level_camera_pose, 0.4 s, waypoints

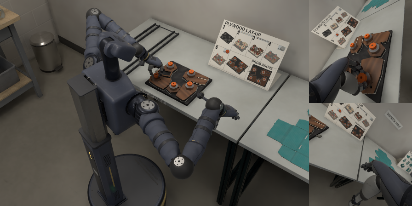R 284 1195 1017, 0 100 0, 78 0 63, 96, tips 15 -12 123, 21 106 124, 4 106 125, -13 107 122, -28 104 102. L -45 1285 1483, -1 100 1, -99 -1 -13, 24, tips 15 -27 124, 24 -65 125, 6 -66 125, -10 -41 58, -22 -41 53. Base. Camera 1351, -3 72 69, 100 4 0
R571799504500600500578500563096t500500500i500500500m500500500r500500500l500500500 L489821621499600501401499487024t500500500i500500500m500500500r500500500l500500500 B500500500

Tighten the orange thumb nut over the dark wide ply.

L489821621500600500404500529009t500484495i499508498m500507498r500499498l500499498
